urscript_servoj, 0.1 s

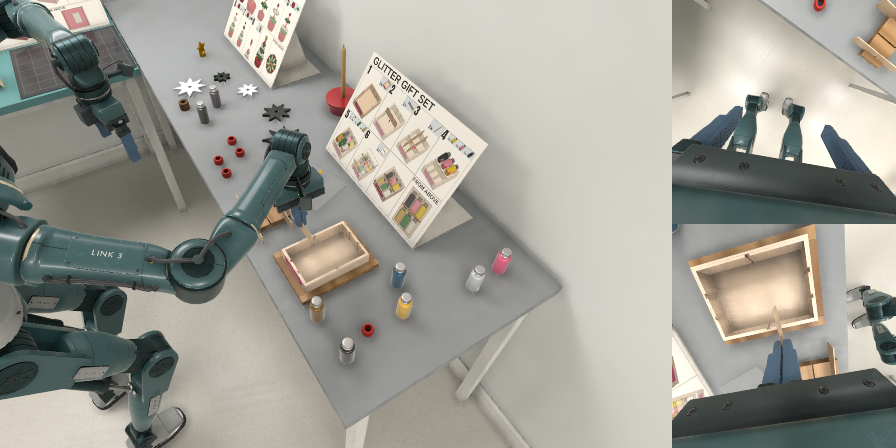R joints 64 48 -60 73 -112 97 -53, 537 -370 96, -2 -5 -100, -96 29 0, 1. L joints 99 15 -86 108 -80 93 -87, 352 -9 231, 0 0 -100, 0 -100 0, 110. Torso joints 399. Base. Camera 120 -860 868, 47 43 -78, 67 -74 0
servoj([1.1198, 0.8328, -1.0457, 1.2821, -1.9488, 1.6851, -0.9279]) # right
rq_move(253) # right
servoj([1.7208, 0.2659, -1.5074, 1.8886, -1.4015, 1.6220, -1.5098]) # left
rq_move(0) # left
set_torso([0.399])
set_base([0.000, 0.000, 0.0000])

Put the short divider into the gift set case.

servoj([1.1394, 0.8690, -1.0533, 1.1986, -1.9589, 1.6714, -1.0383]) # right
rq_move(255) # right
